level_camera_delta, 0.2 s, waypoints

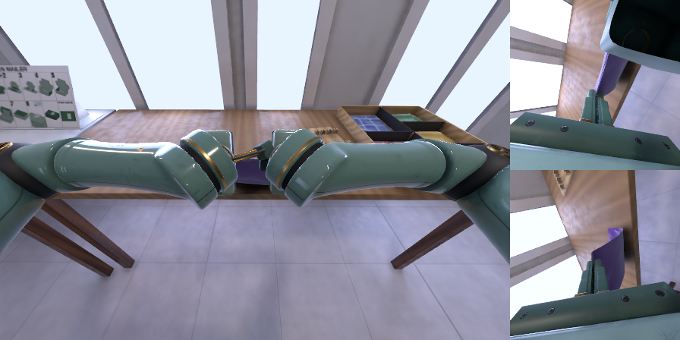R 50 256 323, -4 58 81, -4 81 -58, 2. L -61 256 320, 3 58 81, 5 81 -58, 2. Base. Head 0 42. Camera 448, 0 67 74, 100 0 0

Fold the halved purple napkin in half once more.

R500449487482500499498 L500447487483501500498 B500500500 E501500
